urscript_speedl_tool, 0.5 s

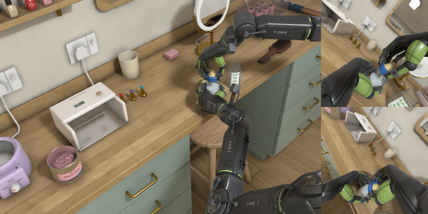R 122 706 972, 4 100 -2, -93 4 36, 34, tips 14 20 124, 21 64 125, 5 73 125, -12 70 121, -28 66 109. L 129 761 979, 23 21 95, 97 0 -24, 43, tips 17 -16 125, 21 -74 126, 4 -74 126, -12 -72 121, -28 -67 109. Camera 820, -5 65 76, 100 8 0

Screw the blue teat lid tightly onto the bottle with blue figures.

speedl(in_tool([-0.005, 0.009, 0.001, -0.01, 0.01, 0.87]), a=5) # right
rq_move(204) # right
set_thumb([0.002, 0.000, 0.000]) # right
set_index([0.000, 0.002, 0.002]) # right
set_middle([0.000, 0.000, 0.000]) # right
set_ring([0.000, 0.000, 0.000]) # right
set_little([0.000, 0.000, 0.000]) # right
speedl(in_tool([0.000, 0.000, 0.000, 0.00, 0.00, 0.00]), a=5) # left
rq_move(179) # left
set_thumb([0.000, 0.000, 0.000]) # left
set_index([0.000, 0.000, 0.000]) # left
set_middle([0.000, 0.000, 0.000]) # left
set_ring([0.000, 0.000, 0.000]) # left
set_little([0.000, 0.000, 0.000]) # left
